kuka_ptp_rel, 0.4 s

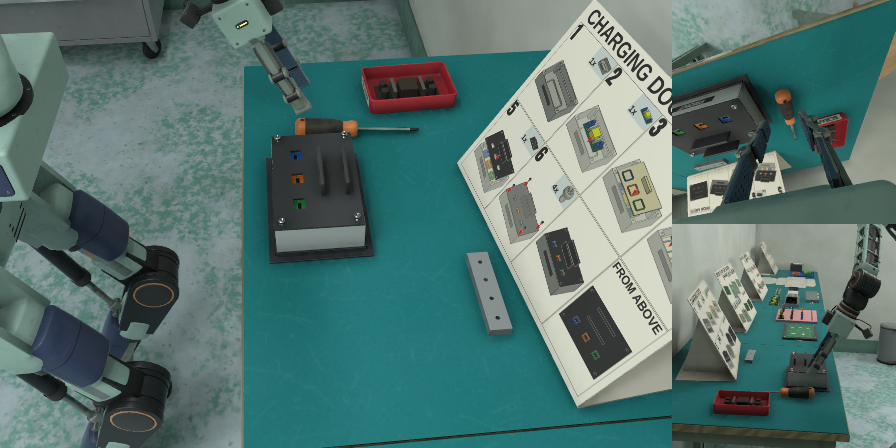R joints 40 46 73 139 -101 52 -74, 446 115 100, 45 -2 -89, 2 100 -1, 51. Torso joints 355. Base. Camera 435 -707 687, 6 67 -74, 100 -8 0

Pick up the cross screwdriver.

PTP_REL {A1 -1.45, A2 0.90, A3 -1.30, A4 -0.09, A5 -1.45, A6 0.45, A7 1.42}
